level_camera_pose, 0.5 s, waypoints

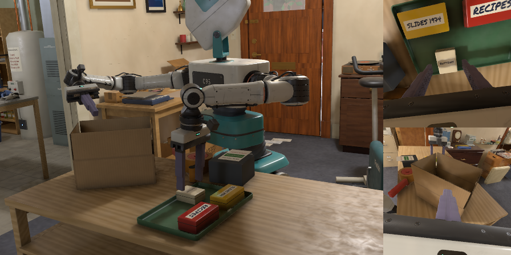R -383 307 1567, 48 42 -77, -85 0 -53, 0. L -30 454 1179, -8 100 6, -61 0 -79, 77. Base. Camera 517, -1 24 97, 100 6 0
R404577642548542423415500447000 L492614545492600506439500421077 B500500500

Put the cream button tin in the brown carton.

L493623545492599506439500421077
